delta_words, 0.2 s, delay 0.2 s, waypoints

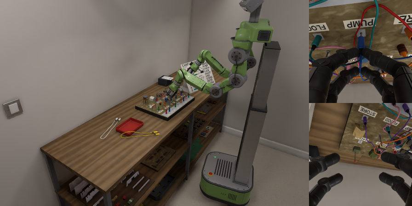R 289 699 1846, -56 82 13, -23 0 -97, 60, tips 18 -38 139, 18 38 139, -18 38 139, -18 -37 138. L 133 821 1703, -34 89 32, -70 -1 -71, 3, tips 18 9 147, 18 -9 147, -18 -8 148, -18 8 148. Base. Camera 921, 0 47 89, 100 0 0

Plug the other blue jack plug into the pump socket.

R near 1 tipaway 0 open 1t500500500i500500500m500500500r500500500 L near 2 tipaway 3 ccw 2 tipleft 2 close 3t500495498i500507498m500511496r500489496 B500500500
